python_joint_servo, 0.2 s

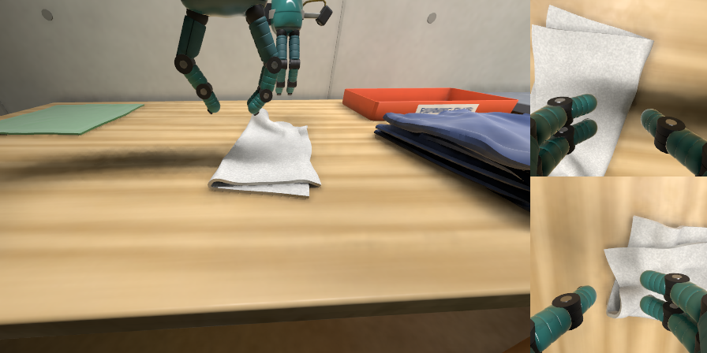R joints 113 24 -67 39 -97 93 34, 657 -37 95, 3 0 -100, -100 -9 -3, 35, tips 0 -27 145, 12 25 147, -12 25 147. L joints 101 43 -60 106 85 -101 -1, 462 41 100, 3 0 -100, -11 99 -1, 35, tips 0 27 146, 12 -26 147, -12 -25 147. Torso joints 405. Base. Head 0 32. Camera 188 0 154, 85 0 -53, 0 -100 0
right.servo_j([1.965, 0.411, -1.171, 0.681, -1.686, 1.620, 0.594])
right.gripper.move(0.035)
right.move_thumb(0.000, -0.027, 0.145)
right.move_index(0.012, 0.025, 0.147)
right.move_middle(-0.012, 0.025, 0.147)
left.servo_j([1.755, 0.755, -1.044, 1.843, 1.490, -1.755, -0.017])
left.gripper.move(0.035)
left.move_thumb(0.000, 0.027, 0.146)
left.move_index(0.012, -0.026, 0.147)
left.move_middle(-0.012, -0.025, 0.147)
torso.move(0.405)
base.move(0.000, 0.000, 0.000)
head.move(0.001, 0.559)

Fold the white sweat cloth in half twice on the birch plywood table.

right.servo_j([1.951, 0.376, -1.177, 0.616, -1.683, 1.601, 0.504])
right.move_thumb(0.000, -0.027, 0.146)
left.servo_j([1.772, 0.648, -1.073, 1.807, 1.475, -1.753, 0.010])
left.move_index(0.012, -0.025, 0.147)
left.move_middle(-0.012, -0.025, 0.146)
